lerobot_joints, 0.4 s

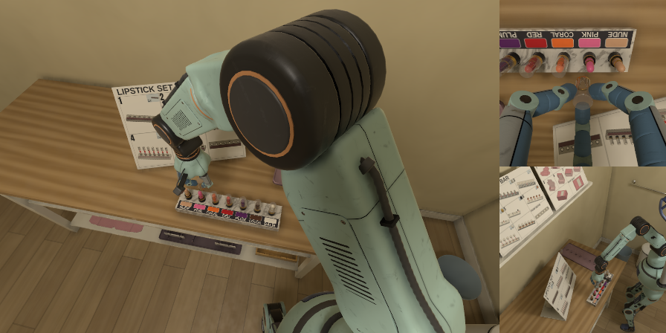R joints -41 34 98 -9 42 1, 401 338 146, 4 -1 -100, 70 71 2, 15, tips 0 -16 146, 14 8 146, -13 7 147. Torso joints 305. Base. Head -3 56. Camera 41 207 746, 56 -3 -83, -5 -100 0
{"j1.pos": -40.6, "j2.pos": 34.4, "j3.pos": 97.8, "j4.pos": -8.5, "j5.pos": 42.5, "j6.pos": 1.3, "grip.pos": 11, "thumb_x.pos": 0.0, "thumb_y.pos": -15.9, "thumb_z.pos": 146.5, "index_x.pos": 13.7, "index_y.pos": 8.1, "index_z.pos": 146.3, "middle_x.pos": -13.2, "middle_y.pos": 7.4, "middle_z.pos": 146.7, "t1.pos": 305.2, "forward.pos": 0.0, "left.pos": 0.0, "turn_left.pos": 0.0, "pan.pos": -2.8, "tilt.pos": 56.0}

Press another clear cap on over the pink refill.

{"j1.pos": -41.6, "j2.pos": 37.0, "j3.pos": 96.9, "j4.pos": -8.6, "j5.pos": 40.6, "j6.pos": 2.5, "grip.pos": 0, "thumb_x.pos": 0.0, "thumb_y.pos": -5.5, "thumb_z.pos": 141.4, "index_x.pos": 0.7, "index_y.pos": 0.2, "index_z.pos": 139.3, "middle_x.pos": 0.8, "middle_y.pos": -0.5, "middle_z.pos": 138.6, "t1.pos": 305.2, "forward.pos": 0.0, "left.pos": -0.1, "turn_left.pos": 0.0, "pan.pos": -2.8, "tilt.pos": 56.0}
